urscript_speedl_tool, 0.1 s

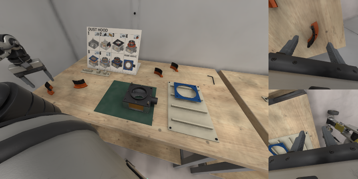R 402 228 28, 0 100 0, -27 0 -96, 48. L -525 333 392, 0 100 0, -77 0 -64, 80. Base. Head 35 45. Camera 404, 0 71 71, 100 0 0

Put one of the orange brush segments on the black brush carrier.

speedl(in_tool([0.000, 0.000, 0.000, 0.00, 0.00, 0.00]), a=5) # right
rq_move(144) # right
speedl(in_tool([0.002, -0.003, 0.065, 0.00, 0.00, 0.00]), a=5) # left
rq_move(163) # left
set_base([0.000, 0.000, 0.00])
set_head([0.00, 0.00])
